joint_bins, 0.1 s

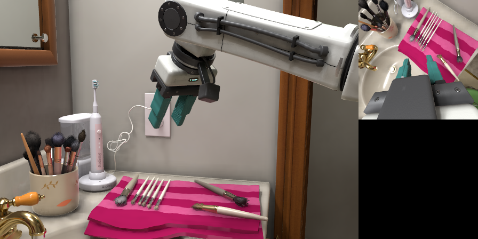R joints -124 67 78 103 -83 -73 24, 595 427 214, 58 2 -81, 5 -100 1, 39. Torso joints 444. Camera -27 770 322, 85 -50 -15, -51 -86 0

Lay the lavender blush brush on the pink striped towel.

129 120 125 117 125 135 142 91 128
